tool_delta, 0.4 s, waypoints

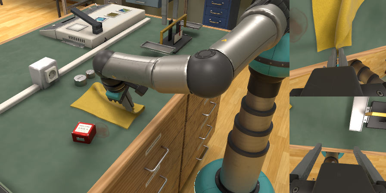R 94 378 1059, 0 100 0, 51 0 86, 80. L -49 536 713, 20 88 42, 38 -47 80, 4. Camera 602, 0 57 82, 100 0 0

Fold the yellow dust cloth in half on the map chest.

R500500500500500500500 L500477503500500500502
